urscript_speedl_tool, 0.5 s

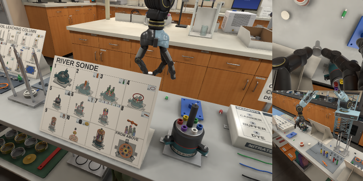R 81 278 641, 0 100 0, 100 0 -4, 18, tips 0 -23 175, 30 95 176, 0 18 177, -30 95 177. Base. Camera 480, 3 51 86, 100 -6 0

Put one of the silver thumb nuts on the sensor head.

speedl(in_tool([-0.126, 0.200, 0.013, 0.01, 0.00, 0.31]), a=5)
rq_move(249)
set_thumb([0.000, 0.000, 0.000])
set_index([0.000, 0.000, 0.000])
set_middle([0.000, 0.000, 0.000])
set_ring([0.000, 0.000, 0.000])
set_base([0.000, 0.000, 0.000])
